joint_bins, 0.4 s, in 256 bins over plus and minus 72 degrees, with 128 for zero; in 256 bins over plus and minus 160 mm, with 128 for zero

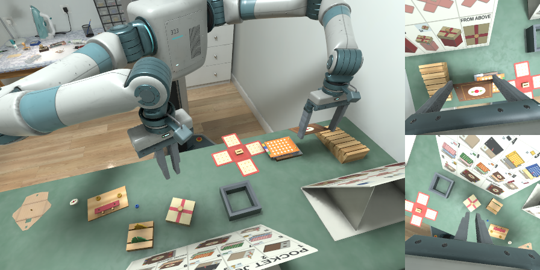R joints 95 67 -80 114 -83 103 60, 513 -408 259, 1 -2 -100, -21 -98 2, 18. L joints 101 24 -109 84 100 -72 28, 697 112 154, 7 -4 -100, -50 -87 0, 119. Torso joints 706. Base. Camera 804 -549 707, -52 46 -72, 70 71 -4

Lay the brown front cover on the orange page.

128 128 128 128 128 128 128 36 118 107 123 103 141 109 121 229 128 128 128 128
